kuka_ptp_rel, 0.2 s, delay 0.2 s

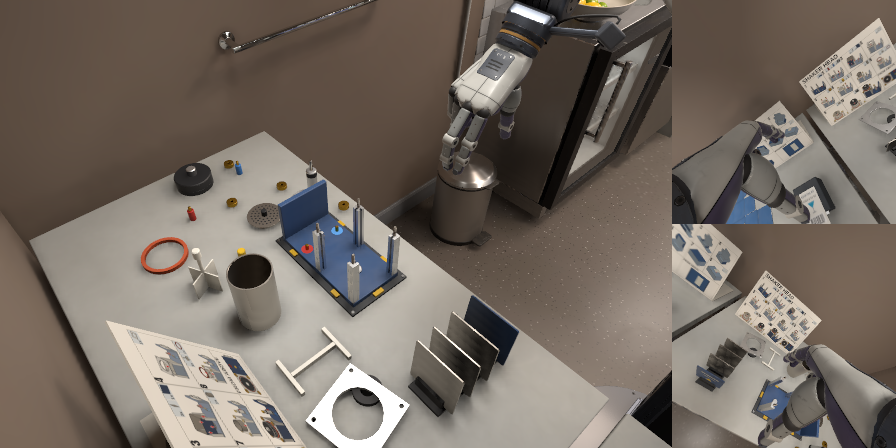R joints 45 127 -39 124 112 -49 10, 367 -463 1249, 0 0 -100, 100 0 0, 96, tips 15 -12 123, 23 106 124, 6 106 125, -10 40 66, -21 39 60. L joints 113 7 -81 91 76 -97 83, 514 -81 1312, 0 0 -100, -100 0 0, 96, tips 15 12 123, 23 -106 124, 6 -106 125, -10 -41 66, -21 -39 60. Torso joints 808. Base. Camera 882 -147 1678, -43 -56 -71, -77 63 -3

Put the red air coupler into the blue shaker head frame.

R: PTP_REL {A1 -0.26, A2 0.10, A3 0.54, A4 0.33, A5 -0.16, A6 -0.04, A7 0.57}
L: PTP_REL {A1 -0.06, A2 0.49, A3 0.08, A4 0.42, A5 0.02, A6 0.05, A7 -0.01}
SET_base({forward 0.0, left -27.8, turn_left 0.12})
